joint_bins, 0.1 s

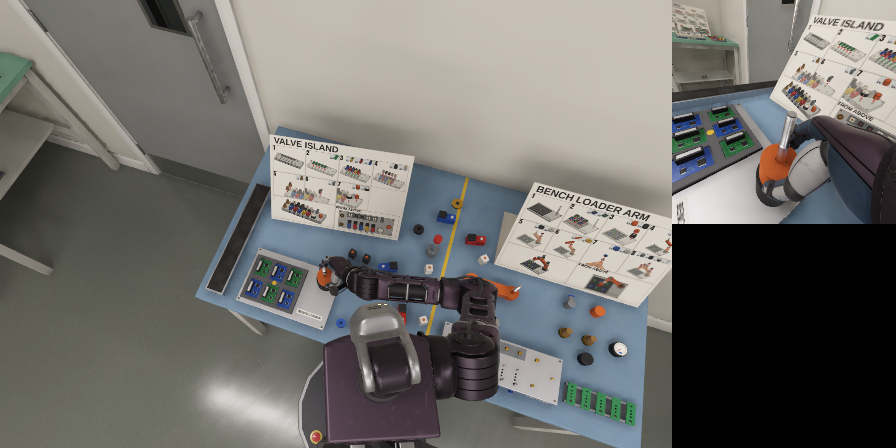R joints 35 26 -84 109 5 -53 93, 373 96 895, -10 49 -87, 98 18 0, 41, tips 12 11 105, 20 65 105, 5 65 105, -9 35 47, -18 34 43. Torso joints 803. Base. Camera 7 44 2076, 41 1 -91, -5 -100 -3

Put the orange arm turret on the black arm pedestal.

128 128 128 128 128 128 128 137 128 123 128 128 131 128 128 131 128 128 128 128 128 128 128 128 128 128 128
